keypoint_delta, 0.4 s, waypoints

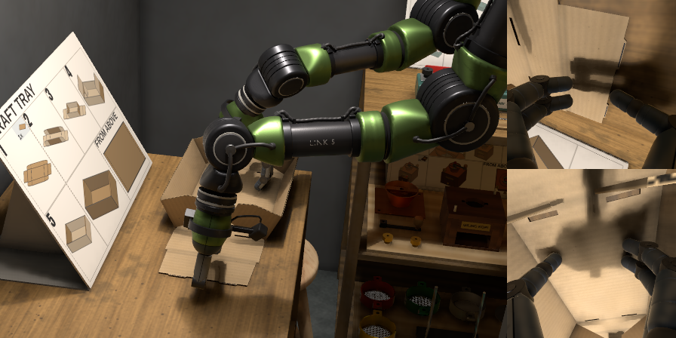R 15 803 1417, -1 100 -8, 95 -1 -30, 73, tips 0 -46 145, 12 45 146, -12 44 146. L -34 805 1125, -8 92 37, -16 36 -92, 40, tips 0 29 129, 12 -28 131, -12 -28 131. Camera 1642, 3 48 87, 100 -6 0

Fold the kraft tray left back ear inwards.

R502511501495499501503500497t500497500i500495502m500500500 L499509512501499505499502497t500500500i500499500m500500500
